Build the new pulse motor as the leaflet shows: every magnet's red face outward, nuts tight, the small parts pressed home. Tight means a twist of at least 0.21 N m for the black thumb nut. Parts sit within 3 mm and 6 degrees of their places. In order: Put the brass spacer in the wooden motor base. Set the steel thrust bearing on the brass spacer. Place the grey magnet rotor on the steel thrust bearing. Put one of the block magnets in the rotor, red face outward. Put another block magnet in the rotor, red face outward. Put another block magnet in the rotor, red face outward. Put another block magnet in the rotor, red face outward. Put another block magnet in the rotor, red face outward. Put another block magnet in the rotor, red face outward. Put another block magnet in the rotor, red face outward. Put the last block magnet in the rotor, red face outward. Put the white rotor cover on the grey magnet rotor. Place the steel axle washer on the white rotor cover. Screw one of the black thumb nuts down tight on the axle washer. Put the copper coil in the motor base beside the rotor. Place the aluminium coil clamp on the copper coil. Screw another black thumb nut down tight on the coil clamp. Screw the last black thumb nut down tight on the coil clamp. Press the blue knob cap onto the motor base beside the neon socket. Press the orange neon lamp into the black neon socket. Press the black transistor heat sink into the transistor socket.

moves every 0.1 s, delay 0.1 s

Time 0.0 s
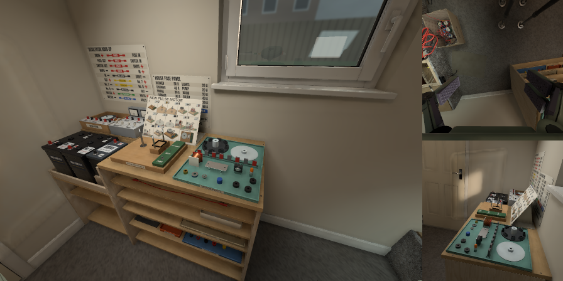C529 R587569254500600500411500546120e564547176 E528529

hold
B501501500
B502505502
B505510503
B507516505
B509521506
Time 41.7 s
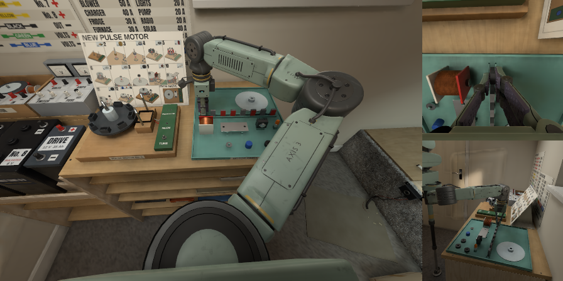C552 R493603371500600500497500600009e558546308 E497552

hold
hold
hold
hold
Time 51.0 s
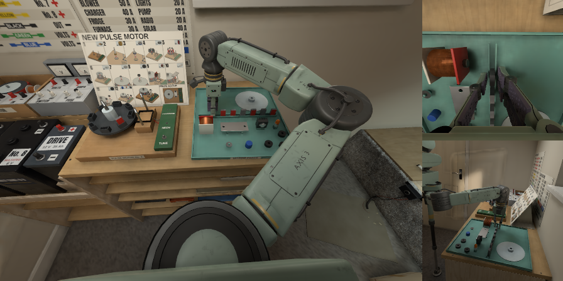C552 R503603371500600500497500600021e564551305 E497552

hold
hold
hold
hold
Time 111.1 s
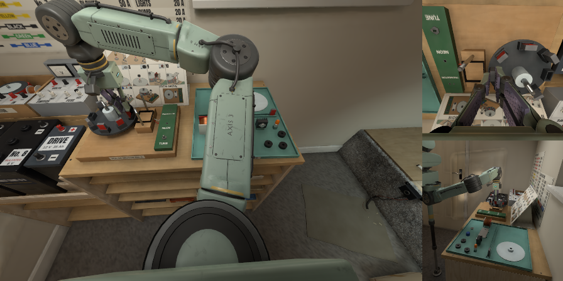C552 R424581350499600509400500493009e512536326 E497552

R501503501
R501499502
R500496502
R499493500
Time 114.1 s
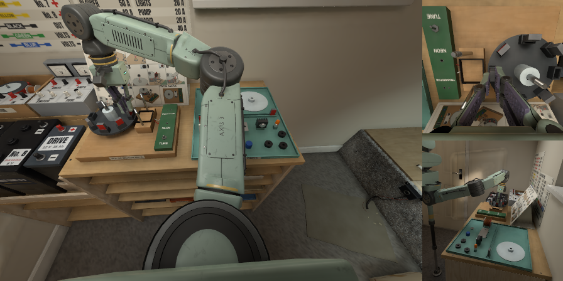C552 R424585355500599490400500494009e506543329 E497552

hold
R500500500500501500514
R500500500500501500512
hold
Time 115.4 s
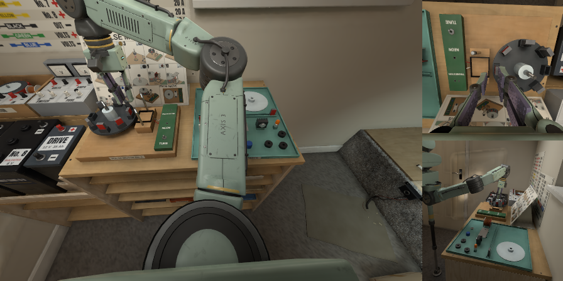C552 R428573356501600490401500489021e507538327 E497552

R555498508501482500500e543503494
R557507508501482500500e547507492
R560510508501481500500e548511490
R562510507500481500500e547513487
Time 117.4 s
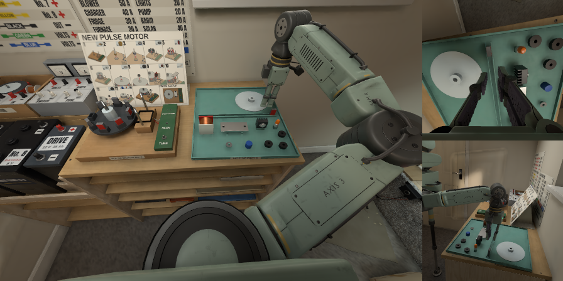C552 R560591372500600499492499400021e577551287 E497552

R521505503500493499500
R513503502500496500500
R508501501500498500500
R505500500500499499500
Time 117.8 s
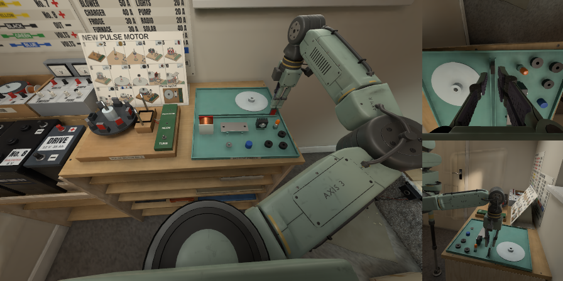C552 R568593373499600500501500400021e578553286 E497552

R502500500500499499500
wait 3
R500500500
hold
hold
R499505499
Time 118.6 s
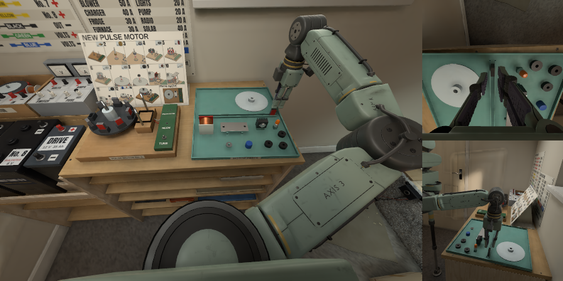C552 R569593373500600500502500400021e578554286 E497552

R499511499500499500500
R499517499
R499520499e504509495
R500518499e503506496
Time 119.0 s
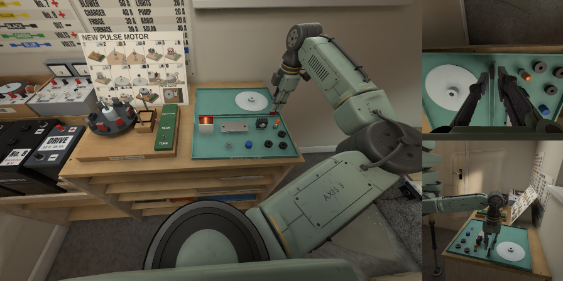C552 R568599373500600500503500400021e579556285 E497552

R500512499
hold
R500501500
R500500500501500500479
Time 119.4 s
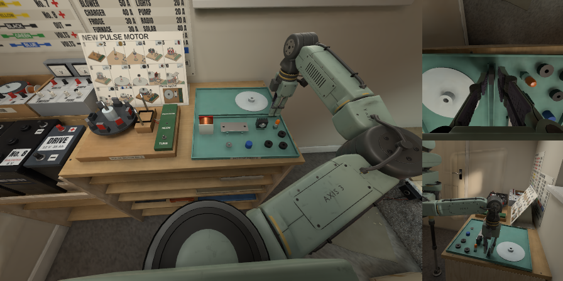C552 R568603372500600500503500400021e580558284 E497552

hold
hold
hold
hold
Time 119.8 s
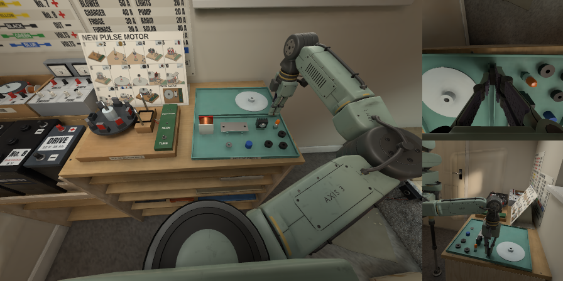C552 R568603373500600501503501400010e580558284 E497552

hold
hold
hold
hold
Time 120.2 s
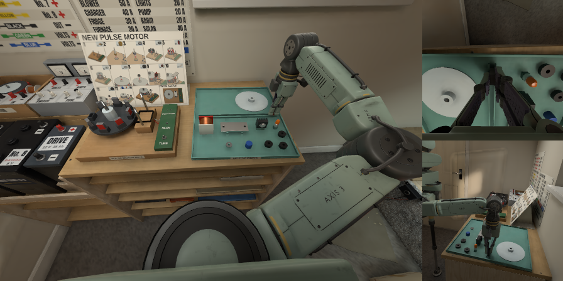C552 R568603373500600501503501400009e580558284 E497552

hold
R500492499
R499483499
R490473499499502500500
R477468499499505500500
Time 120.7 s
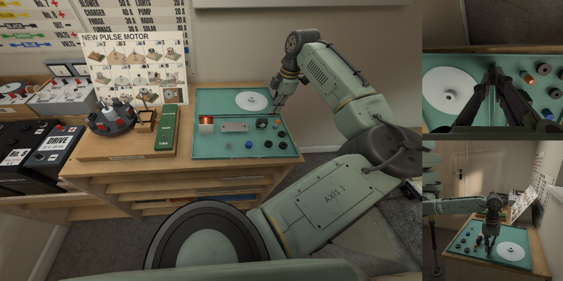C552 R568600372500600501503501400009e580557284 E497552

R459474497500509500500e492482507
R445482495500513500500e492483506
R439485494500514501500e490485510
R440485495500514501500e488486512
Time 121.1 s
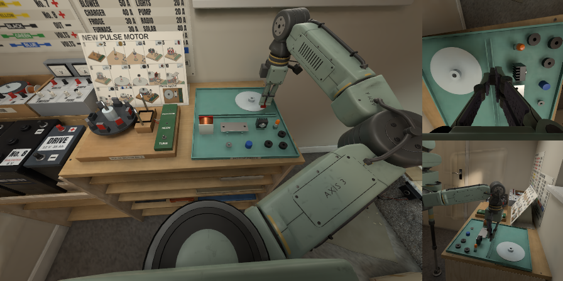C552 R552589371501600500490500401009e576550287 E497552

R441486493500515501500e486486514
R442487492499515501500e485486515
R439487493500515501500e481485518
R438488494500514500500e477484520
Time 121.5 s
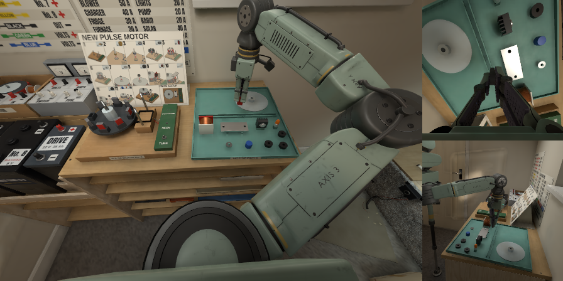C552 R526582368501600500468500405009e571543293 E497552

R438488494500514500500e474483521
R439488493500514501500e473482520
R439489492500514501500e471484520
R439490493500514501500e469496526
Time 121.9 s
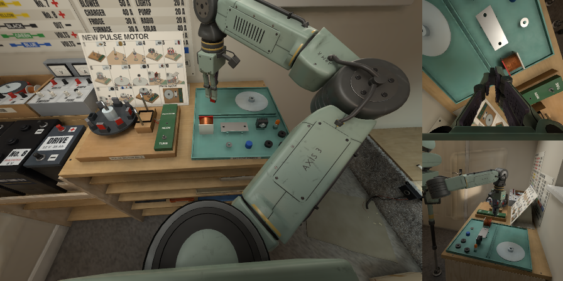C552 R499577365501600500449501414009e560536301 E497552

R440490494500515501500e467498526
R442490494500515501500e464495523
R440488493500514501500e460499525
R437488494500514500500
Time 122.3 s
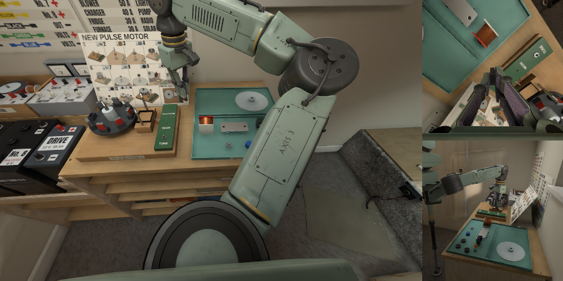C552 R473573362500600500431500428009e545532312 E497552

R437490495500514500500
R438491495501514501500e450499519
R439492494501515501500e449502516
R440494494500515501500e448497510
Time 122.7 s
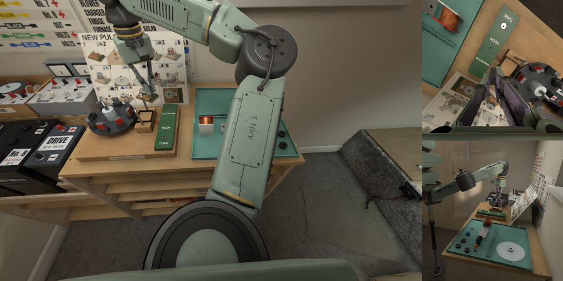C552 R445568359501600500417500444009e523532321 E497552

R438494494501514500500e444494504
R437495494501514500500e442495500
R437498493501514501500e441499497
R439502493501514501500e443503494
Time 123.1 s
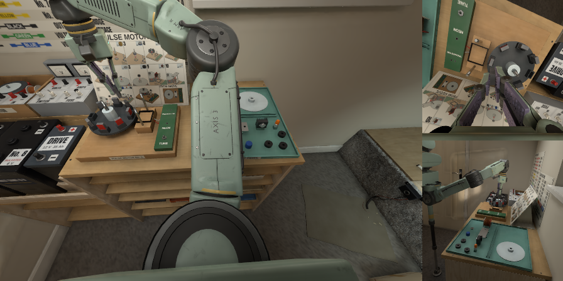C552 R418566357501600499407501464009e498530324 E497552

R448515494501514501500e454509496
R457528495501513501500e465513498
R469531498501510501500
R479525499501507501500
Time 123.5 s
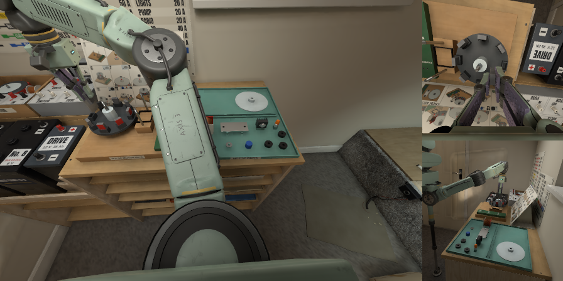C552 R395571353501600500401501484009e476534322 E497552

R488516499500505501500
R493510499500504500500
R496506500
R498504500500501500500
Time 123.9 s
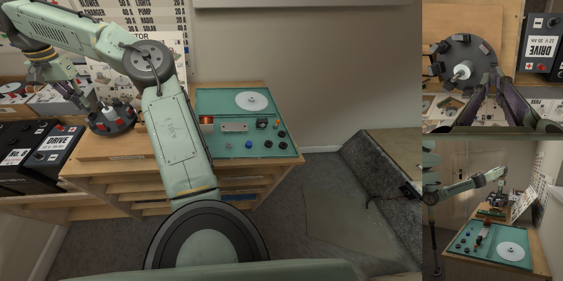C552 R388579352500600500400500493009e471537322 E497552

R500502500
R500501500
hold
hold
hold
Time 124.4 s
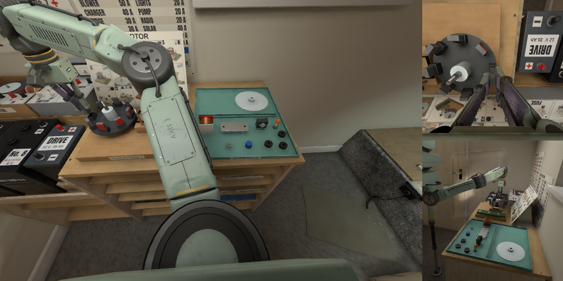C552 R387580352500600500400500494009e470538322 E497552

R500505501
R500510501
R501513501500501500500
R501512500
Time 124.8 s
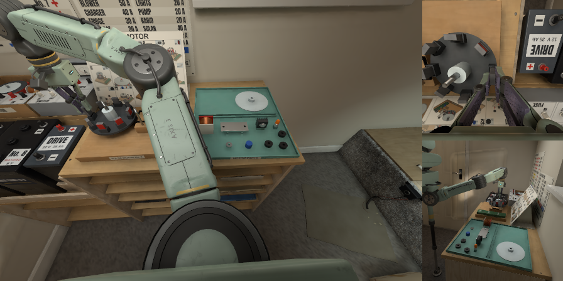C552 R387583353500600500400500494009e471539323 E497552

R500509500
R500506500
R500503500
hold
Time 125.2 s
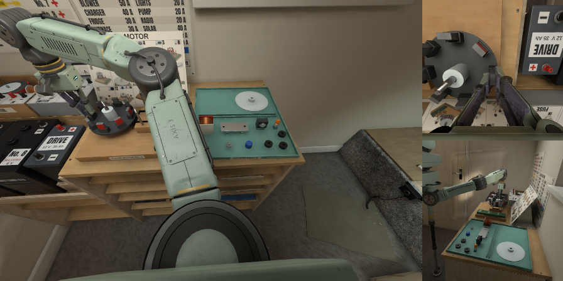C552 R388587353500600500400500494009e472541324 E497552

hold
R500500499500500500514
R500500500500500500512
hold
R500500500
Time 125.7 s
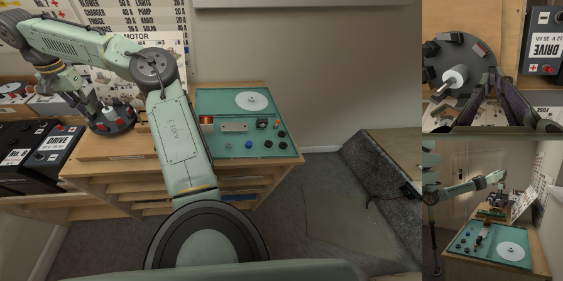C552 R388587353500600500400500494013e472541324 E497552

hold
hold
hold
R500493499e500493497
R501484499
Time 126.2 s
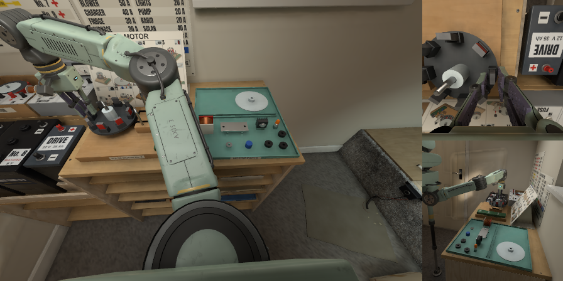C552 R388587353500600500400500494021e472541324 E497552

R503469500
R507460501500500500525
R521464506
R536476512e530485502
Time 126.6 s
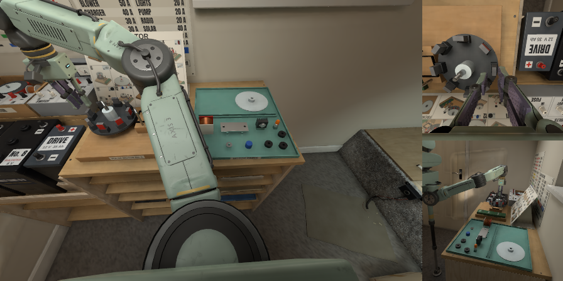C552 R389575353500600500400500494021e471536322 E497552

R549489516e544488506
R557496517e553493507
R558501516e553497505
R560501517e553498502
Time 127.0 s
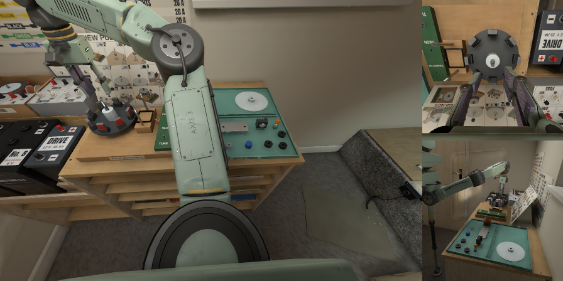C552 R409569359500600500400500494046e489531324 E497552

R563502518499501500500e553499499
R565503519e551501496
R566505519500501499500e549504494
R561507517e543505493
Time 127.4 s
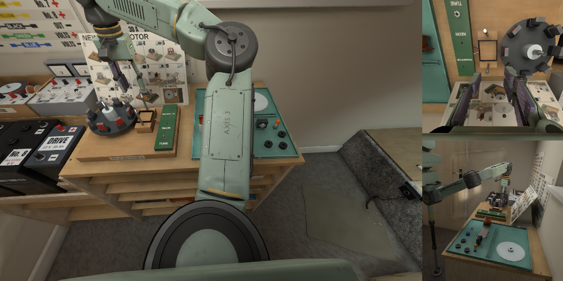C552 R436570367499600500400499495046e513531323 E497552

R559511518e541507492
R560515519e539510491
R559516519e536511490
R559515518e533511489
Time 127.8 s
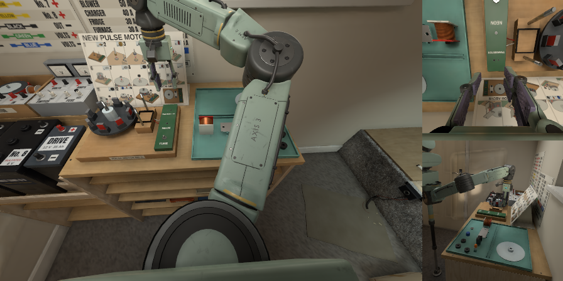C552 R463574375500600500400500496046e532534320 E497552

R557515516500501500500e530511490
R557516516e528511489
R558518516e526512489
R557519515e523512490
